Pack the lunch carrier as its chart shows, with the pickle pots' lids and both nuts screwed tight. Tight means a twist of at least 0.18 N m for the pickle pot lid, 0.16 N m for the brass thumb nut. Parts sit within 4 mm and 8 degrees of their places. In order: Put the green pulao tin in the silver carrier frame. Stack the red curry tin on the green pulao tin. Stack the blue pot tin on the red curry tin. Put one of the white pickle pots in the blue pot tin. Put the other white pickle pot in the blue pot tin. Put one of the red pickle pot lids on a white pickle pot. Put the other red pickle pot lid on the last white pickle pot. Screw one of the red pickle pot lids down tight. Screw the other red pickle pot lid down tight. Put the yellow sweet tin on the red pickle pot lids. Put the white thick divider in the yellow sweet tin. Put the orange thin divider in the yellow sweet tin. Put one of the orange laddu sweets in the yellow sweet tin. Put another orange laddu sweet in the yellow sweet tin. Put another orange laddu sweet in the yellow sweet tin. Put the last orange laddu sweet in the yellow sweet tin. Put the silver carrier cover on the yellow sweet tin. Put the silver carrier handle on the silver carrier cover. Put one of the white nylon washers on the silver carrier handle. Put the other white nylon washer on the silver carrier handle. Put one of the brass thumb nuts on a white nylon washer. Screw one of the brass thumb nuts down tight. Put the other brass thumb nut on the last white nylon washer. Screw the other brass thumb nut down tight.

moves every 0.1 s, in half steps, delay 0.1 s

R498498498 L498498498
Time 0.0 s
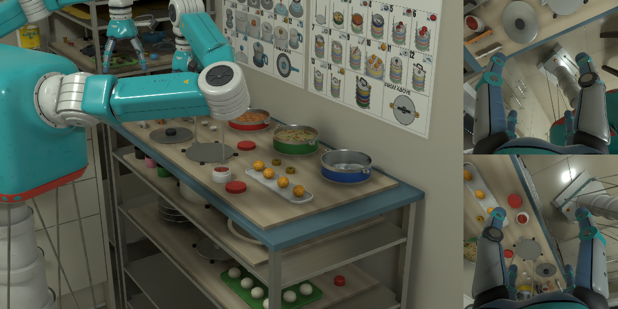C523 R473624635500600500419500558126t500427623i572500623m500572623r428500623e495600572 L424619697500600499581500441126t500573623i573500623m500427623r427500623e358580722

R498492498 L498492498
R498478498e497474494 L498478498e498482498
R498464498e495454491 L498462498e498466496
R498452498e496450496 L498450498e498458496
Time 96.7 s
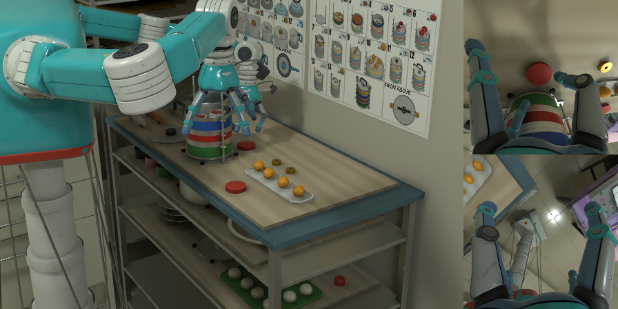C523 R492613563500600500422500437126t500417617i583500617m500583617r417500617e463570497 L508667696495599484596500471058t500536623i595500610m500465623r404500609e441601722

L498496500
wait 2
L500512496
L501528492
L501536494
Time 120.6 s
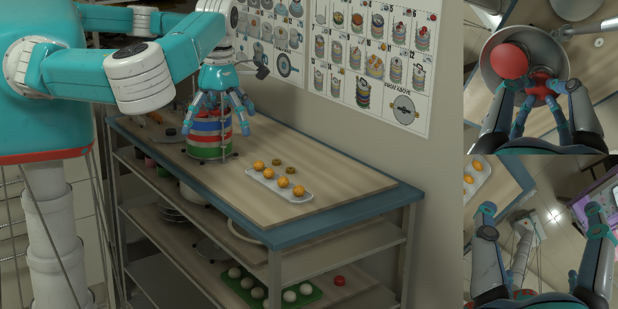C523 R492613562500600500422500437126t500417617i583500617m500583617r417500617e463570497 L488648689501600500453501588027t500520623i520500623m500480623r480500623e433597736

L498512500502588502500m500499500
L500512500502606502500r499500500
L498512502502610502500i500500501
L498510502500610502500t500500501m500499501
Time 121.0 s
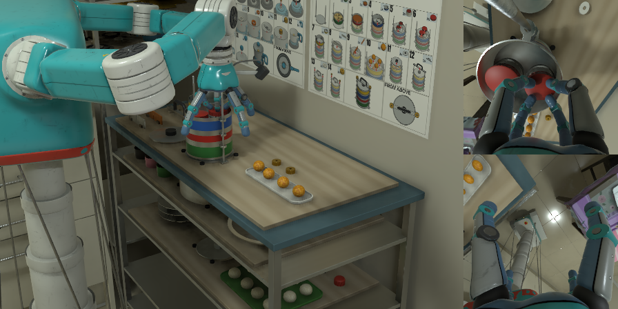C523 R492613562500600500422500437126t500417617i583500617m500583617r417500617e463570497 L488648689500600500524499597027t500520623i520500622m500480622r480500623e433595736

L500510502500610502500r499500501
L500510502500612500500
L500510502500612500500m500498501
L500510502502610502500r498500501
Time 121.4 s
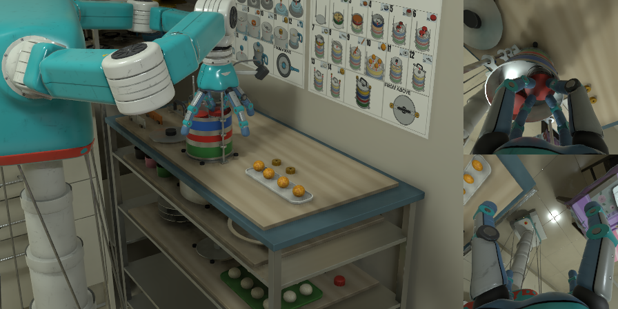C523 R492613562500600500422500437126t500417617i583500617m500583617r417500617e463570497 L488648689501600500588499548026t500520623i520500623m500480623r480500623e433593737

L500510502502610502500t500501500
L500510502500612502500i501500501
L500510502500610500500t500502500m500499501
L500508502500610500500t500502501
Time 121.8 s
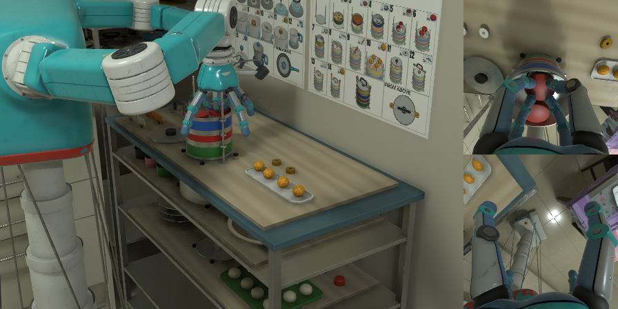C523 R492613562500600500422500437126t500417617i583500617m500583617r417500617e463570497 L488648689500600500595500468027t500520623i520500623m500480623r480500623e434591737

L500508502502610502500
L500508502502612502500m500498502
L500508502500610502500i502500501
L500508502500610502500t500502501
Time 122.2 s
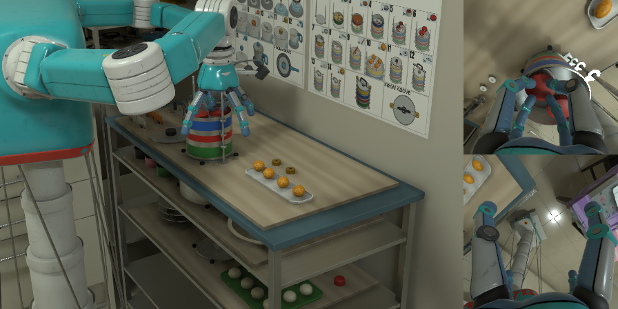C523 R492613562500600500422500437126t500417617i583500617m500583617r417500617e463570497 L488648689500600500540500408027t500520623i519500623m500480623r480500623e434589737

L500508502500610500500r498500501
L500508502500612500500
L500508502500612502500i503500501m500498501
L500508502500612502500t500503501
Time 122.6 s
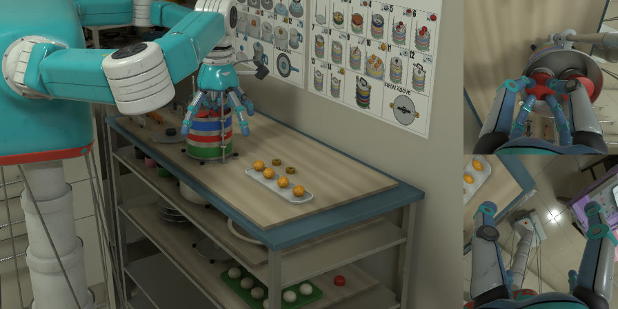C523 R492613562500600500422500437126t500417617i583500617m500583617r417500617e463570497 L488648689500600500459500409027t500520623i520500623m500480623r479500623e434588737

L500508502500610500500
L500508500502610500500r498500501
L500508500502610502500
L500506502502610502500
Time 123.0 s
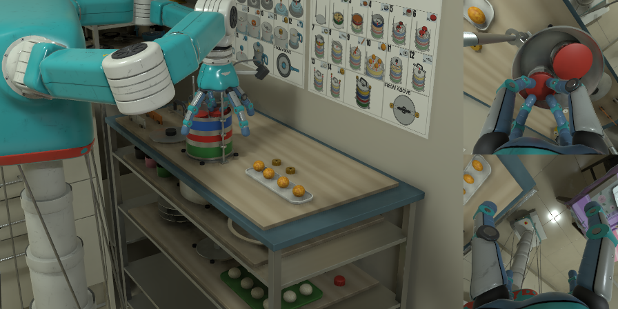C523 R492613562500600500422500437126t500417617i583500617m500583617r417500617e463570497 L488648689500600500405500467027t500521623i520500623m500480623r479500623e434587737

L498506502500612502500
L498506502500612502500r499500501
L500506502500604500500t500501500i504500500m500497500
L500506502502566500500
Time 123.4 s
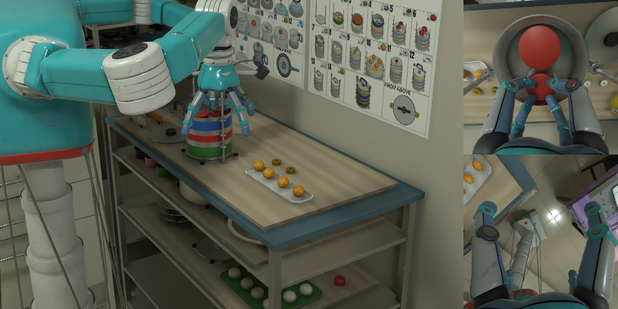C523 R492613562500600500422500437126t500417617i583500617m500583617r417500617e463570497 L488648689500600500411500546028t500521623i520500623m500480623r479500624e434586737

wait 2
Li502500501
L498504500
L498498500t500500501
L498492500498494500500
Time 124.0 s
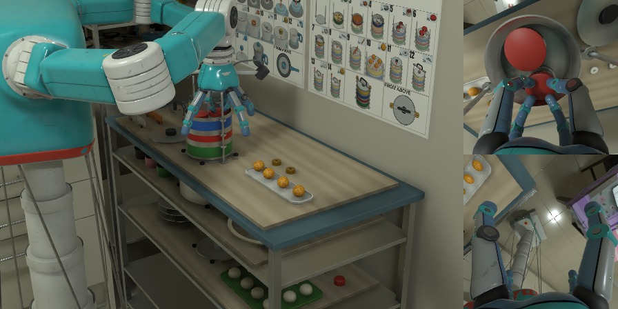C523 R492613563500600500422500437126t500417617i583500617m500583617r417500617e463570497 L488649689500600501416500555030t500522623i522500623m500478623r480500623e434586737

L498490500498458500500t500499500i501500501m500500501r498500500
L498492500500418500500i499500500m500501500r500500499
L498496500500400500500i498500500m500502500
L498496500500398498500
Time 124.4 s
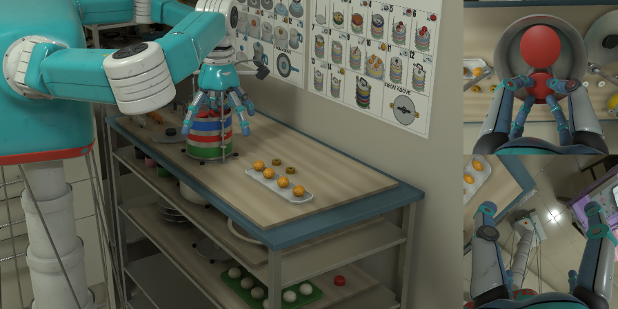C523 R492613563500600500422500437126t500417617i583500617m500583617r417500617e463570497 L488648689500600500400500506029t500521623i522500624m500478624r479500623e434586737

L498496500500398498500
L498496500500396498500
L498496500500396498500
L500496500498396498500
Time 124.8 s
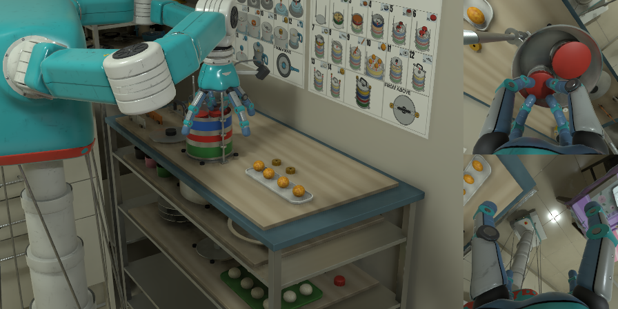C523 R492613563500600500422500437126t500417617i583500617m500583617r417500617e463570497 L488648689500600501425501434028t500520623i521500623m500479623r479500623e434587737

L498496498498398500500
L498496500500396500500
L498496500500398498500
L498496498500398498500
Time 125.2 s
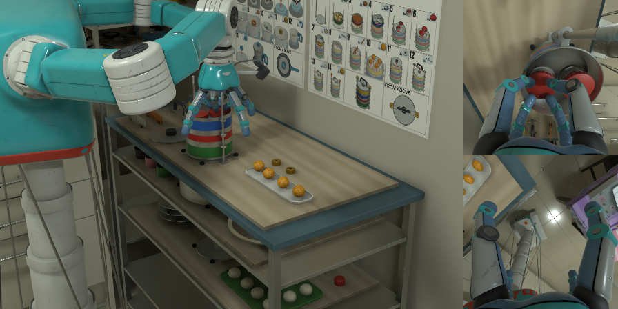C523 R492613563500600500422500437126t500417617i583500617m500583617r417500617e463570497 L488648689500600500493500400028t500520623i521500623m500479623r479500623e434588737

L498498500500396500500
L498498500500396500500
L498496500500396498500
L498496500500404498500
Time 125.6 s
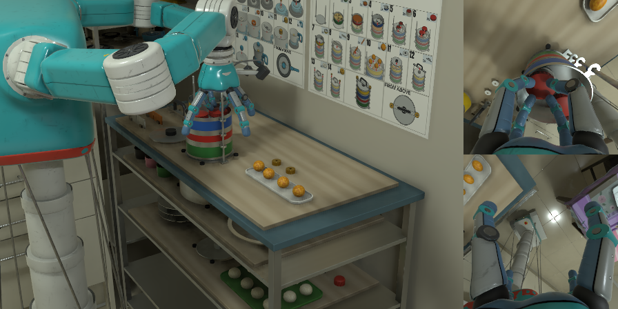C523 R492613563500600500422500437126t500417617i583500617m500583617r417500617e463570497 L488648689500600500566500425028t500520623i521500623m500479623r479500623e434589737

L500502500500442498500
L500508500500480500500
L498514500
L498518500500508500500
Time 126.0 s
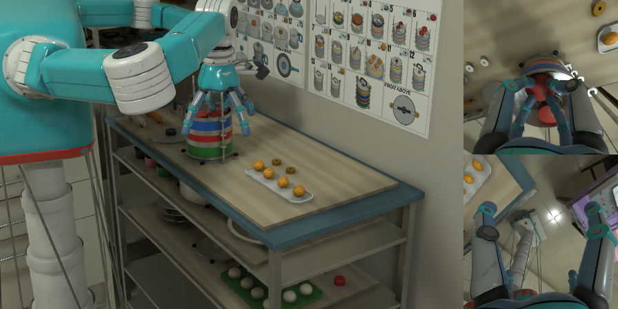C523 R492613562500600500422500437126t500417617i583500617m500583617r417500617e463570497 L488649689500600501583500445028t500520623i521500623m500479623r479500623e434590737

L498520500500544500500i499500500
L498520500500582502500r501500501
L498520500500600504500
L498520500500606502500
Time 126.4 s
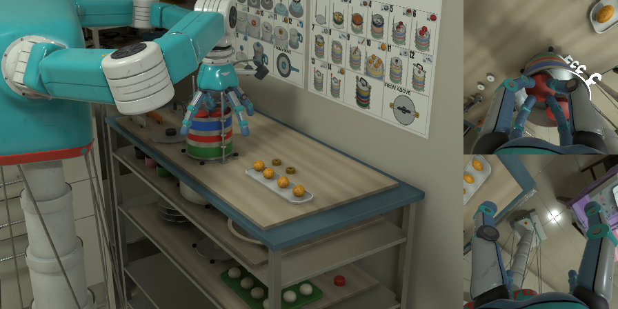C523 R492613562500600500422500437126t500417617i583500617m500583617r417500617e463570497 L488649689501600500546500411028t500520623i521500623m500479623r479500623e434589737

L498518502500606502500i499500500
L498518502502606502500
L498518502502604502500
L498518502500604502500m500501500
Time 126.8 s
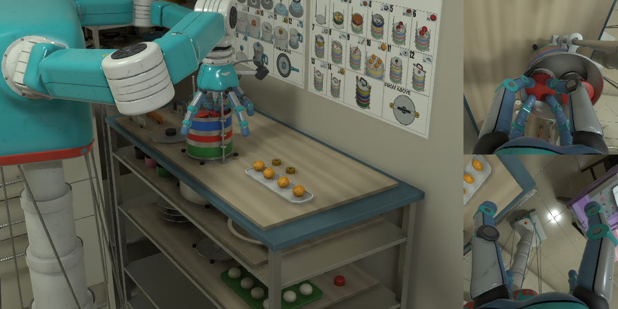C523 R492613562500600500422500437126t500417617i583500617m500583617r417500617e463570497 L488649688501600500469501405027t500520623i521500623m500479623r479500623e434588737

L498518502500606502500
L500518502502608502500i499500500
L500518502502606502500
L500518504502606502500
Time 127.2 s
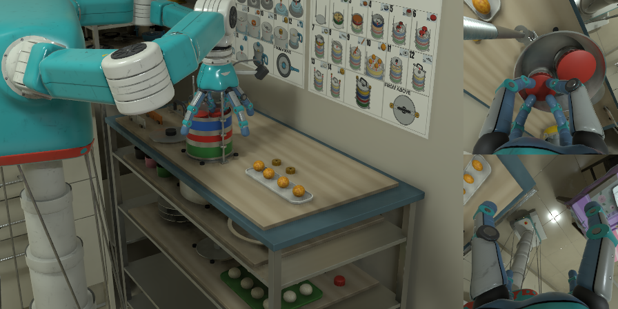C523 R492613562500600500422500437126t500417617i583500617m500583617r417500617e463570497 L488649688500600500411500454026t500520623i519500623m500481623r480500623e435587736

L497516506500606500500
L495516506500604502500t500502501
L496516504502606502500i502500501m500498501r497500501
L498516504502598502500t500504502r496500502
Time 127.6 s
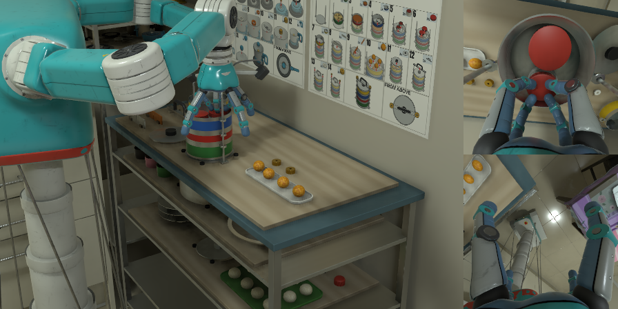C523 R492613562500600500422500437126t500417617i583500617m500583617r417500617e463570497 L488649688501600500404501529023t500518622i518500622m500482622r483500622e434586737

L496516504502564502500i503500502m500497502r495500502
Lt500505502i504500502r495500502
Lm500496502r494500502
L496516504500504502500t500506502i505500502
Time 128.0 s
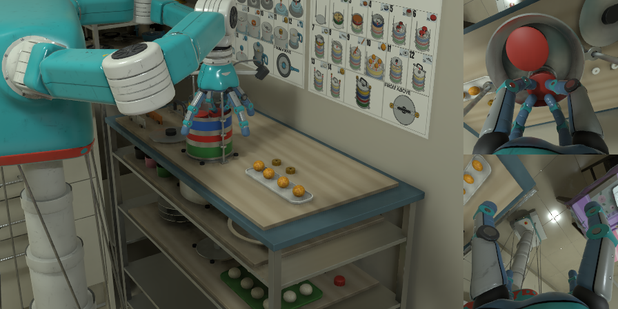C523 R492613562500600500422500437126t500417617i583500617m500583617r417500617e463570497 L489649688501600500416501554023t500518622i518500622m500482622r482500622e435586736

Lm500495502r493500502
Lt500506503i506500503
Lt500507503m500494502
L496510504i507500503r493500503
L496502504m500493503r493500503
L496494504t500507503i508500503
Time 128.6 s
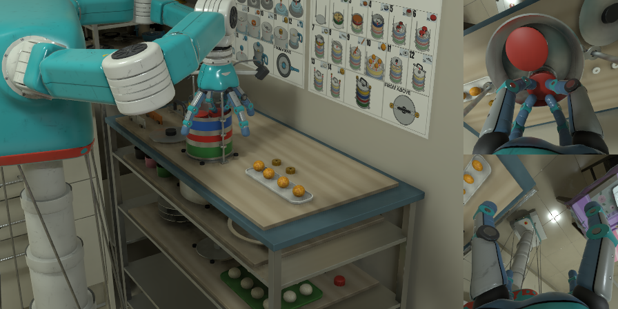C523 R492613562500600500422500437126t500417617i583500617m500583617r417500617e463570497 L489649688500600500416500555026t500520623i519500623m500480623r480500623e434586737

L496486502
L496486500t500501501i504500501
L498490500t500496499i498500499m500502499r503500499
Lt500495498i496500498m500504498r504500498
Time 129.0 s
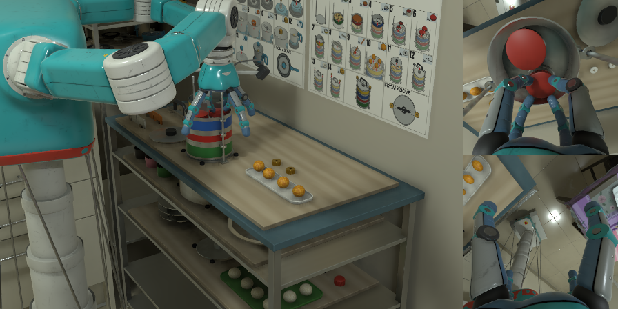C523 R492613563500600500422500437126t500417617i583500617m500583617r417500617e463570497 L488647689500600500417500555037t500525626i526500625m500475625r474500625e434585737

Li495500498r505500498
hold
L498500500t500499499
L498504500500494498500
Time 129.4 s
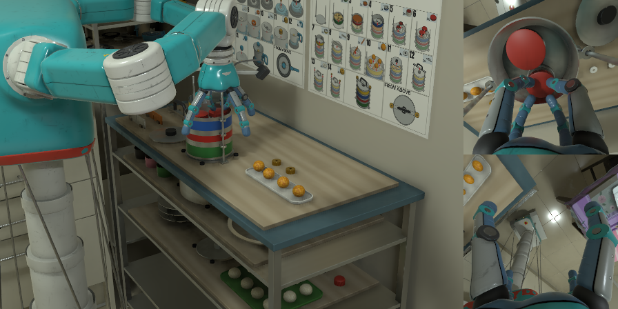C523 R492613563500600500422500437126t500417617i583500617m500583617r417500617e463570497 L488647689500600500417500555029t500521624i521500623m500479623r479500623e434585737

L498504500500462498500
L498500500500426500500
L498496500500410500500
L498496500500408500500
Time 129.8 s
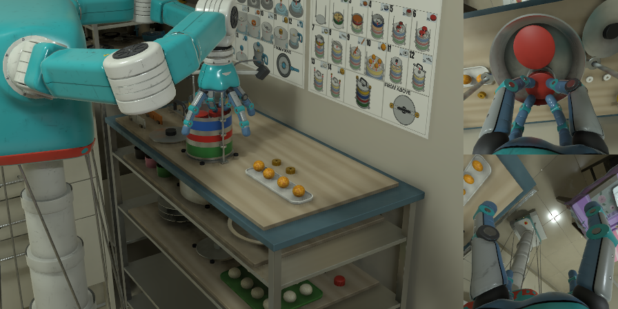C523 R492613563500600500422500437126t500417617i583500617m500583617r417500617e463570497 L488648689500600500402500520028t500520623i521500623m500479623r479500623e434586737

L498498500500410500500
L498498500500410498500
L500496498500408498500
L500496500500408498500
